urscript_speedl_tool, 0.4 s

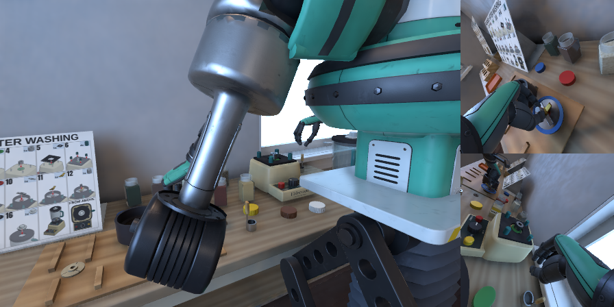R 305 193 942, -26 96 2, -96 -26 6, 10, tips 15 35 124, 21 59 125, 4 60 125, -12 60 122, -27 62 109. L -146 282 573, 0 100 -1, 100 0 -6, 2, tips 16 -35 124, 16 -60 125, 7 -45 62, -10 -43 56, -22 -42 51. Base. Camera 343, -1 24 97, 100 3 0

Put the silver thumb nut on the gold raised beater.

speedl(in_tool([0.000, 0.000, 0.000, 0.00, 0.00, 0.00]), a=5) # right
rq_move(229) # right
set_thumb([0.000, 0.000, 0.000]) # right
set_index([0.000, 0.000, 0.000]) # right
set_middle([0.000, 0.000, 0.000]) # right
set_ring([0.000, 0.000, 0.000]) # right
set_little([0.000, 0.000, 0.000]) # right
speedl(in_tool([-0.002, -0.001, 0.005, 0.00, 0.00, 0.00]), a=5) # left
rq_move(255) # left
set_thumb([0.000, 0.000, 0.000]) # left
set_index([0.000, 0.000, 0.000]) # left
set_middle([0.000, 0.000, 0.000]) # left
set_ring([0.000, 0.000, 0.000]) # left
set_little([0.000, 0.000, 0.000]) # left
set_base([0.000, 0.000, 0.000])
